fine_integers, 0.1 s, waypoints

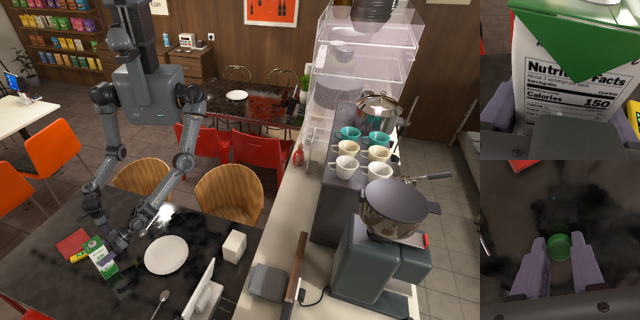R 456 -225 24, 0 0 -100, -75 -66 0, 26. L 676 -112 129, 75 -61 -26, -63 -78 0, 72. Base. Camera 1261 613 1212, -77 -10 -63, -10 99 -3
45565,-22531,2386,28582,-12997,84,2595,67599,-11155,12913,20850,-7337,15996,7172,0,0,0

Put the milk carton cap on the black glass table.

45575,-22509,1745,28586,-12985,85,1605,67603,-11177,12862,20846,-7337,15996,6652,15,53,6
